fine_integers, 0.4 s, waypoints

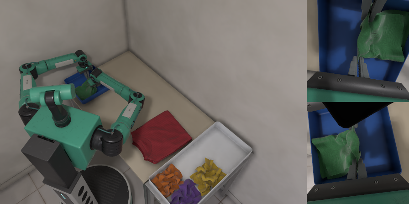R 621 213 80, 22 38 -90, 87 -49 0, 4. L 678 309 83, -3 -5 -100, -87 50 0, 6. Base. Camera -445 -671 1543, 58 22 -79, 35 -94 0
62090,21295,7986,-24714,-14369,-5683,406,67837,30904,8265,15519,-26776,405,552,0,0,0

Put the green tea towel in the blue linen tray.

64824,19686,5993,-24730,-14349,-5703,219,70623,29360,6193,15539,-26805,405,717,-1,5,5
